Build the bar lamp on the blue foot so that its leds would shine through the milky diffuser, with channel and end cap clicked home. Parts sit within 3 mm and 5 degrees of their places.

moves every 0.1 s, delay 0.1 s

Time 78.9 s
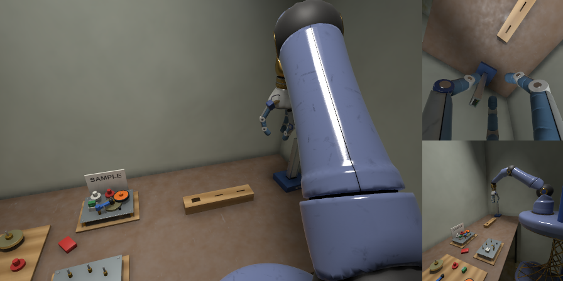C530 R555592413502600495465505593050t500467647i529516647m471517647e536513339

hold
hold
hold
hold
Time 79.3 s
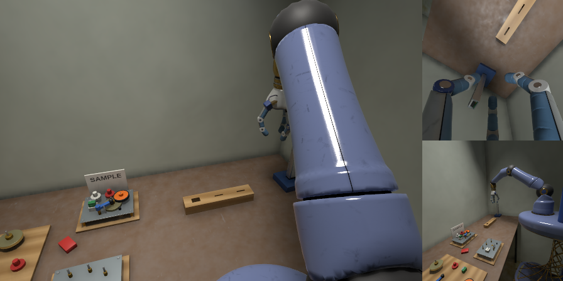C530 R554593413502600495465505594050t500467647i529516647m471517647e534513339

hold
hold
hold
R498500499t500498500i502501500m498501500
R497500499t500496500i503502500m497502500
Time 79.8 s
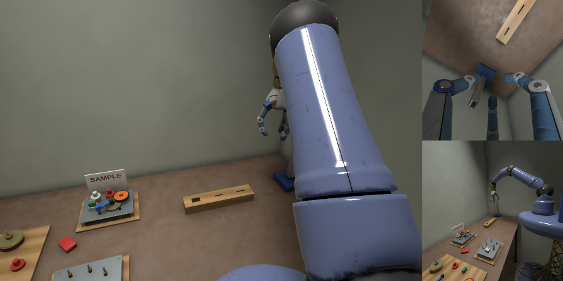C530 R554593413502600495465505593050t500467647i529516647m471517647e534513339

R494499498500501500500
R490500497500502500500
R486500496500503500500
R483500495500503500500
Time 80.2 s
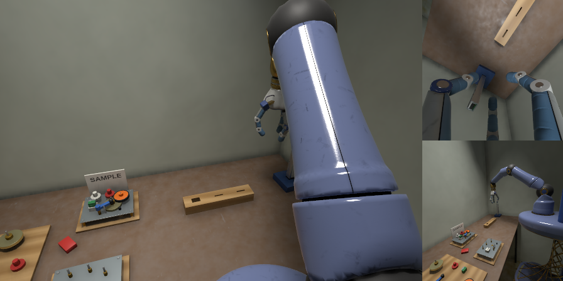C530 R552593412502600495466505594057t500463647i532518647m469518647e532512338

R480500493500503500500
R477500492500504500500
R473500492500505500500
R469500491500505500500
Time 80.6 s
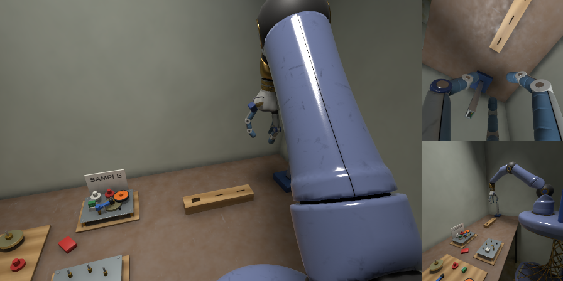C530 R543593409502600496471505596058t500463647i532518647m468519647e527509334

R464500490500506500500
R461500489500507500500
R458501487500507500500
R456500486500507501500
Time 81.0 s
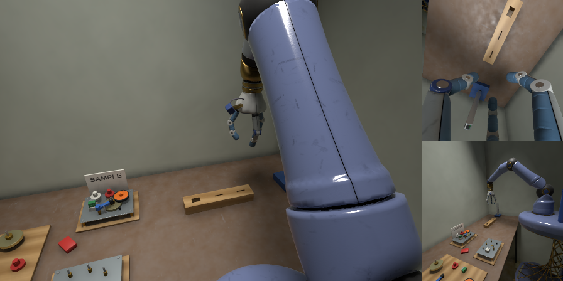C530 R528593404502600496480504598058t500463647i532518647m468519647e520505329

R456500486500508501500
R456500486500508500500
R456500487500507500500e478497487
R456500487500507500500
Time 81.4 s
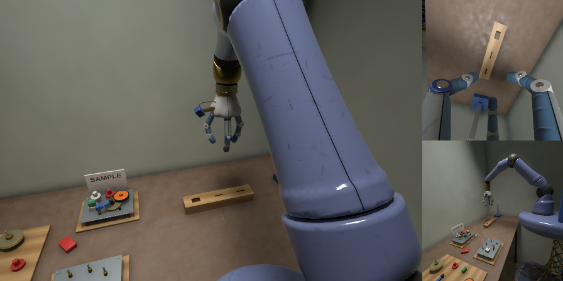C530 R509593397501600496492504600058t500463647i532518647m468519647e512502323

R456501487500508500500
R456500486501508500500
R456500485501507500500
R457501484500507501500
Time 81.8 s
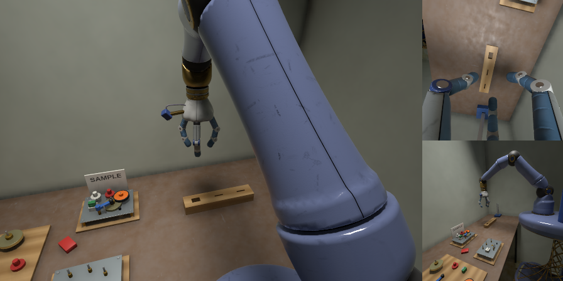C530 R489594391501600497504503600058t500463647i532518647m468519647e503501317

R457502485500507501500
R457502484500508500500
R457502483500508500500
R458502483500507500500
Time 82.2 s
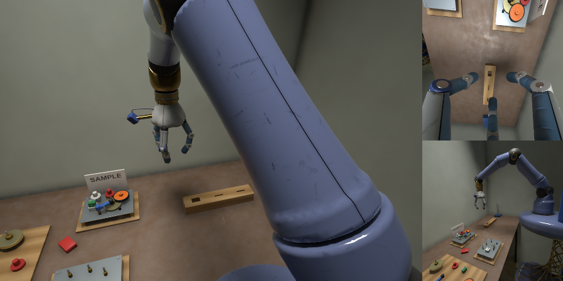C530 R470594383501600498515502599058t500463647i532518647m468519647e496502313

R459502483501507500500
R458503483501508501500
R459503482500508501500e480510490
R459504482500507500500
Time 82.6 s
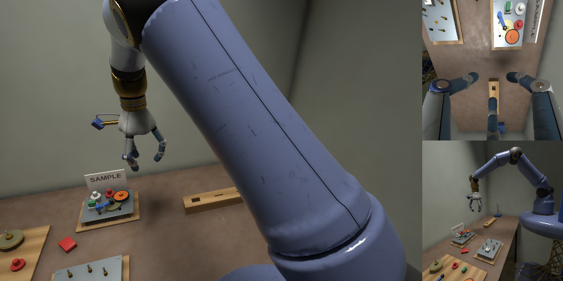C530 R452595375500600498527501596058t500463647i532518647m468519647e488505308

R458504480501507500500
R459503479501507501500
R459503479500507501500
R459504480500508500500
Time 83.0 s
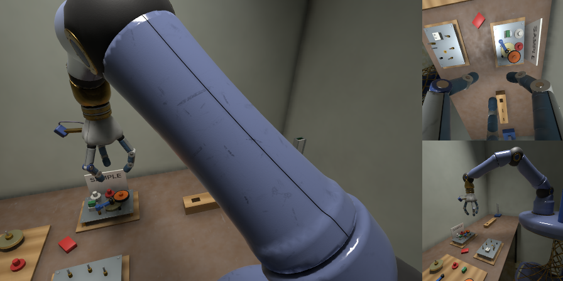C530 R434597365500600499538501593058t500463647i532518647m468519647e480510303

R458506481500508500500
R459509481501507501500
R462515482501507501500
R465521484500507501500
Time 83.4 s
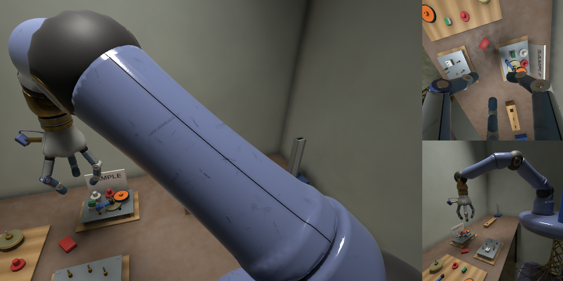C530 R416600356500600499548500588058t500463647i532518647m468519647e471518300

R473528488500505500500
R482533492
R490534495
R496533498
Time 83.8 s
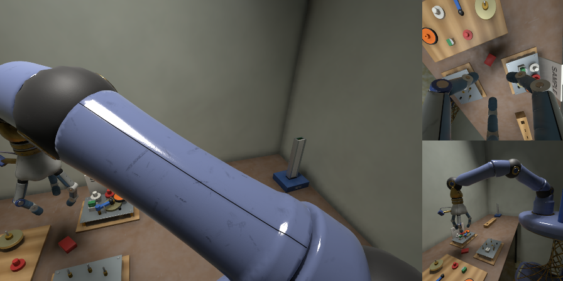C530 R404612350501600499555500584058t500463647i532518647m468519647e465530300

R499529500
R500526500
R501523500
R501519500
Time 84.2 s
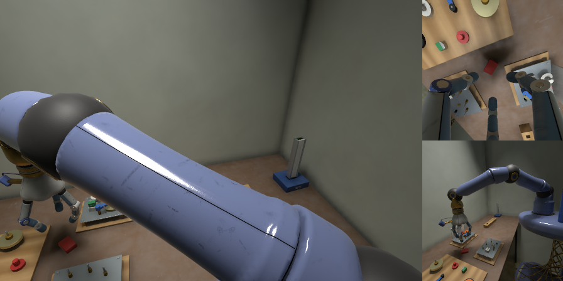C530 R402625349501600499555500584058t500463647i532518647m468519647e462537301

R501515500
R501512500
R500507500
R500504500
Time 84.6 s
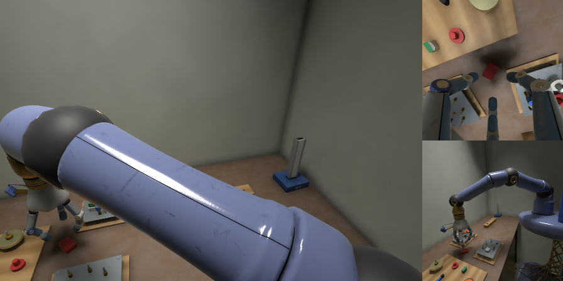C530 R403632349501600499555500584058t500463647i532518647m468519647e461540301

hold
hold
hold
R500501500
R500503500
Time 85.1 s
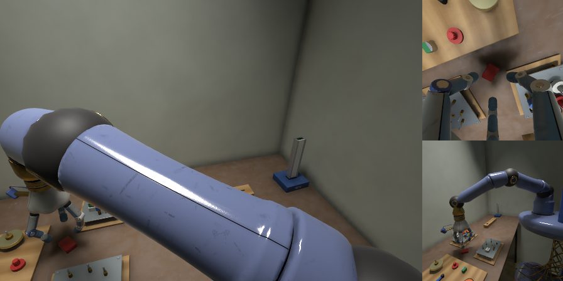C530 R403634349500600500555500584058t500463647i532518647m468519647e461541301

R500506500
R501509500500501500500
R501511500
R500511500500501501500
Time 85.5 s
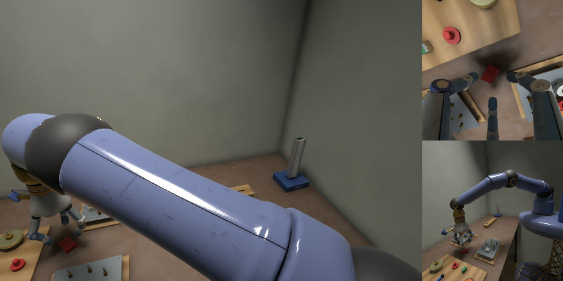C530 R403637349501600499555500583058t500463647i532518647m468519647e461542302

R500512500
R501512500
R500512500
R500511500
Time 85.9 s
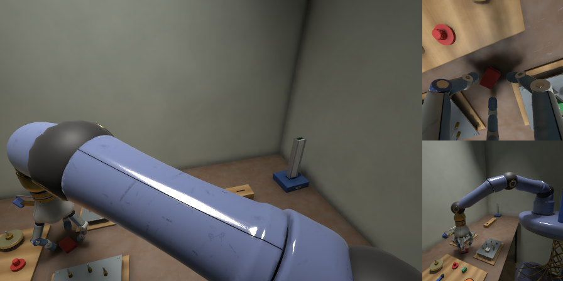C530 R403642349500600499556501583058t500463647i532518647m468519647e461545302

R500511500
R500510500
R500507500
R500504500
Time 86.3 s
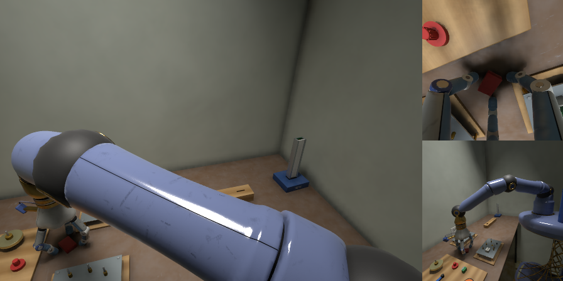C530 R403647349500600499556501583058t500463647i532518647m468519647e460549303

hold
hold
R501500501e498502498
R501499500
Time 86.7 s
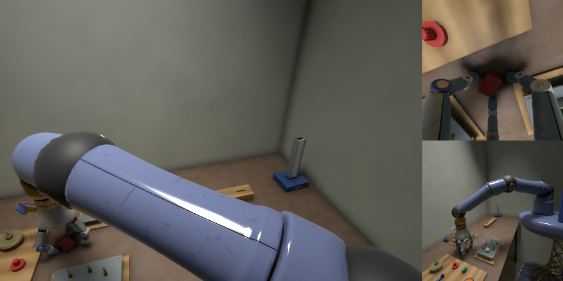C530 R403647349500600499556501583058t500463647i532518647m468519647e460549303

Rm499500500
R500499500
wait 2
Rt500503500i497498500m503498500
Rt500505500i495497500m505497500
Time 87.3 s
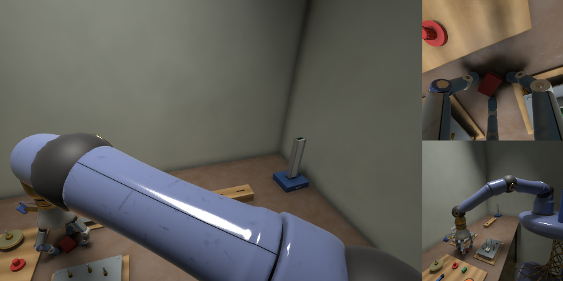C530 R403647350500600499556501583058t500463647i532518647m468518647e460549302

hold
Rt500505500i495497500m505497500
Rt500505500i495497500m505497500
Rt500505500i495497500m505497500
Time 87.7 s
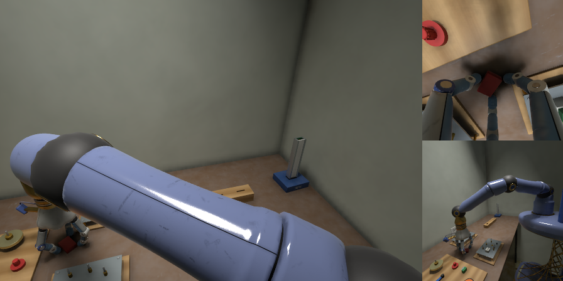C530 R403647349500600499556501583046t500469647i526515647m473515647e460549302

Rt500505500i495497500m505497500
Rt500499500i498499500m502499500
R500500500t500508497i490494495m511494495
Rt500516493i480488489m520488489
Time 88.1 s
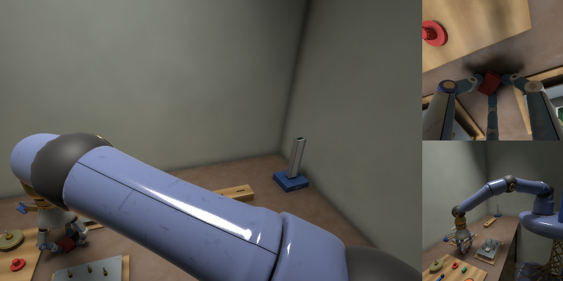C530 R403647350500600500556501583040t500471647i523514647m476514647e460549302

Rt500523490i474484484m525485485
Rt500521491i482485489m514489492
Rt500518493i493487495m500493499
Ri495485495m498493500
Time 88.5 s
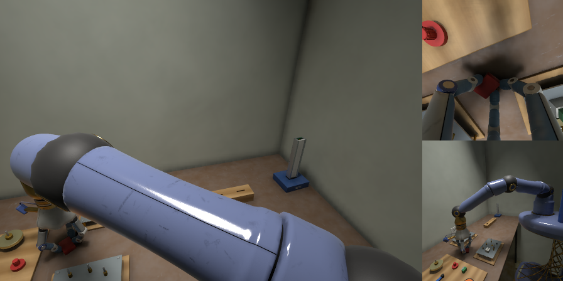C530 R403647350500600499556501583026t500472646i514514644m490510642e460549302

Ri495484495m497492500
Rt500518492m499491499
R500498500t500519492i495483495
R500497500
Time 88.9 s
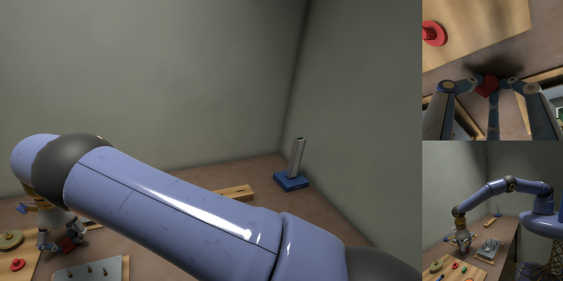C530 R403647350500600499556501583027t500472646i515513644m487510643e460549302

R501495500t500520491i496482494m498492499
R501492500
R500489499
R500486499t500520492m496492500
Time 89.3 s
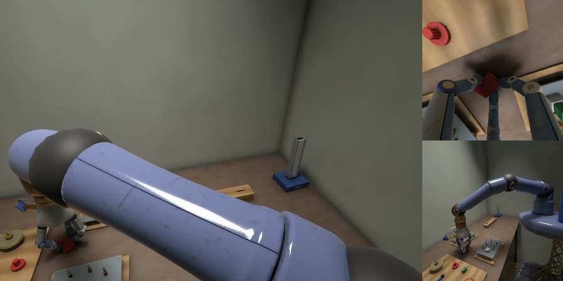C530 R403644350500600500556501583027t500472646i516512645m487510643e460548302

R500483500
R500481500
R500478500t500520491m497491499
R500475500
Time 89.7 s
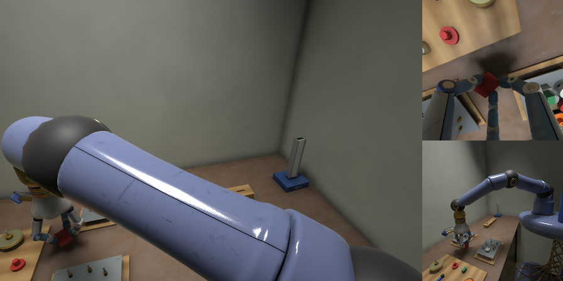C530 R403637349499600500556501583028t500471646i516512645m486509644e461543301

R500472500
R500470500
R501468501500499499500
R502465502500498499500t500516493i496497498m509487494
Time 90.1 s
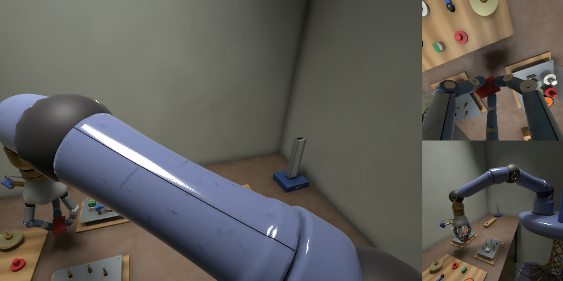C530 R403624349499600500556501583026t500478644i516501642m477510646e462536300

R505463503499495500500i494501499m516485491
R509463504499493500500t500515493i492500498m519483488
R514465506499492500500t500512495i495500499m517484490
R519468509499492499500t500514493i493498497m520482487
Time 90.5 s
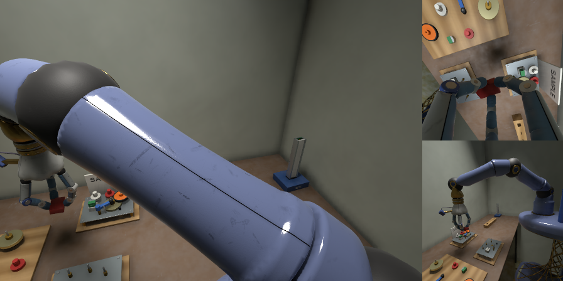C530 R406608351499600499549501587025t500480643i514503642m476511647e466528300

R525473512500492499500t500516492i490497495m523481485
R530479513499492500500i489496494m524480483
R533485514499492500500i489497494
R534490516499492499500i489497495e513485503
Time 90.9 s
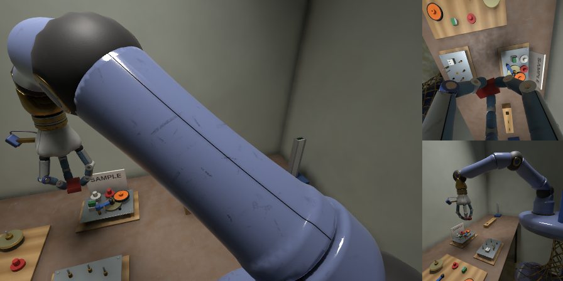C530 R417597357499600498537502593025t500479644i514504643m476510646e473518301

R534493516499492499500
R536495517500492499500
R537496517500492500500i489498495m523481485
R535496516499492500500
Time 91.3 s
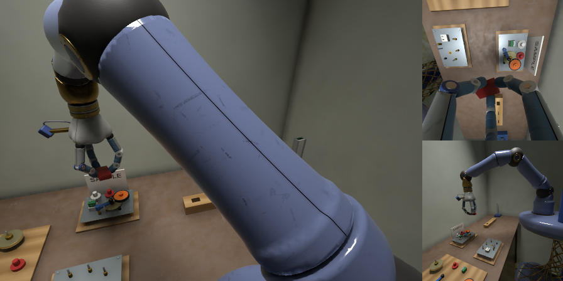C530 R432595365500600498525502597025t500479644i514504643m476510646e479511303

R534497516499492499500
R535497517499492499500
R535496516499492500500i489499495m524482484
R535496516500492500500
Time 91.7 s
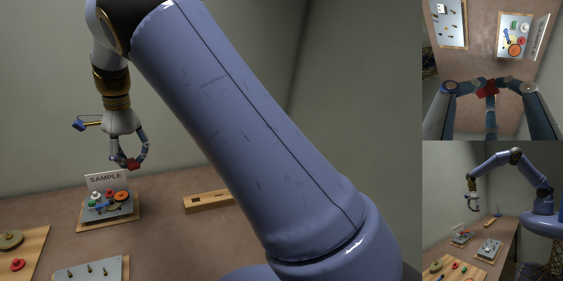C530 R447593372500600496513504599025t500479644i514505643m475509646e486506307

R535497515500492500500
R536498515499492499500
R536498515499492499500t499515492i490499496m526482483
R536497514499492500500
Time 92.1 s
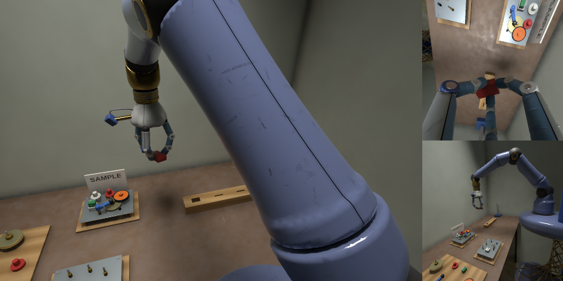C530 R463592380501600496500504600025t500480643i513506643m475509646e493503311

R537497513500493500500
R537498513500493500500
R536498513499492500500t499515493i491500496m526483483e512499507
R537498513499492500500
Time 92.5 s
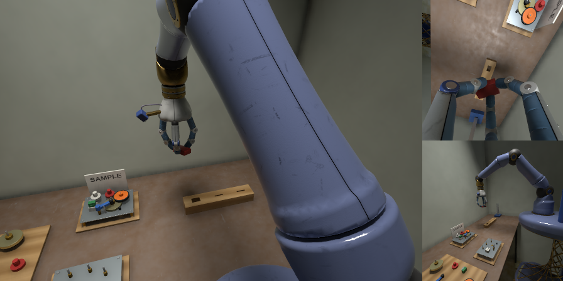C530 R479591386501600495489505599025t500480643i513507643m475509646e500502315

R537498512500492499500t499514493i491500497m527483483
R539497511500492499500t499515493i493498497
R537497510499492500500t499515493i495497498m526482483
R537498510499492500500t499515492m526481482
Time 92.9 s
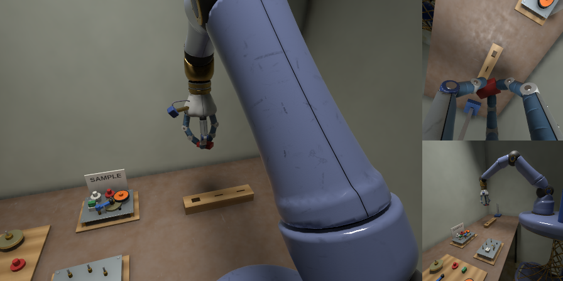C530 R495590392502600494476506597024t500480643i511509643m477511646e506501319

R536499510500492500500t499515492i495498498m527481481
R535499510500493500500t499515492m526481482
R533498509500493499500t499515492m524481483
R531499509500494499500t499516493
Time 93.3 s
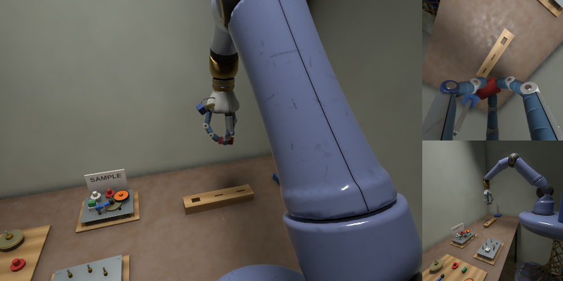C530 R511590397502600494465507593024t500479644i513509644m479512645e513501323

R528499508499494500500t499515492m524480483
R525499507499495500500t499515492
R522499506500495500500t499516492
R519499506500496500500t499516492i493499497
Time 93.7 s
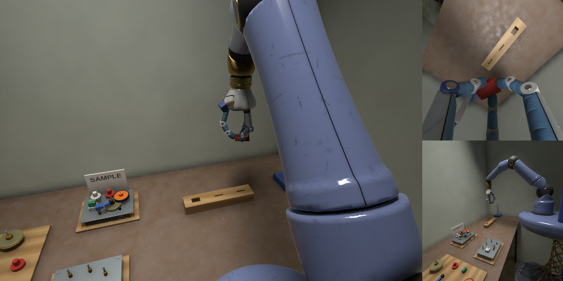C530 R523589401503600493457508590025t500479644i514508644m479512645e519503327

R516499505500497500500t499515492
R514499504500497499500t499515492
R511499503500497499500t499515493m524479483
R509499503t499515493
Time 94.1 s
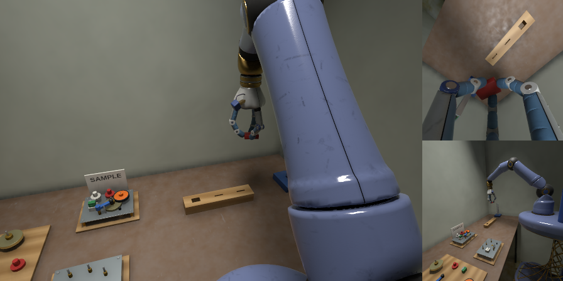C530 R530589403504600493452508587025t500479644i514509644m479512645e522504329

R506500502500499500500t499515493m523479483
R503500501t499515492i493499497
Rt499516492
Rt499516492
Rt499516492
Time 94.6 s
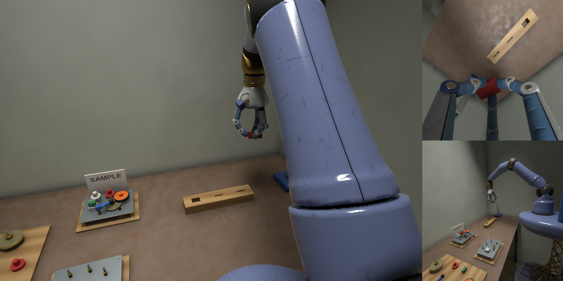C530 R532589404504600493451508587025t500479644i513509644m479511645e523505330

Rt499516492
Rt499516492i493500497
R503499500500499501500t499516492
R506500501501498501500t499516492i493500498
R510500503501497501500t499516492m523479483
R515500505502496501500t499516492
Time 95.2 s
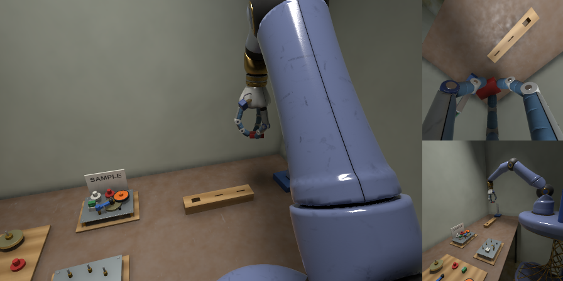C530 R534589404503600494449507586025t500479644i513509644m479511645e524505330

R521500506502494501500t499516492e508502503
R526499507503492501500t499516492e511502504
R527500508503491502500t499516492i494499497e515502504
R528501507503492502500t499516492e516503504
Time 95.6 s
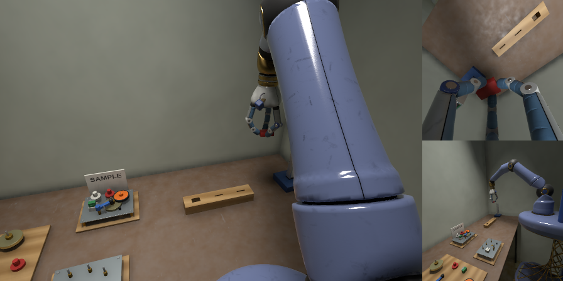C530 R543589408501600497441503580025t500479644i513509644m479511645e528506332

R528501508503492502500t499516492
R528500508503492501500t499516493
R529500508504492501500t499516492
R528500507504491502500t499516492i494500498
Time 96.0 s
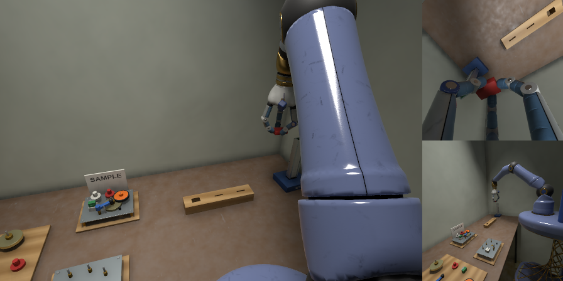C530 R555589412499600501431498572025t500479644i513509644m479511645e536508334

R528500507503491502500t499516492
R528501508503492501500t499516492
R527502508503493501500t499516492
R526505507502495501500t499516492
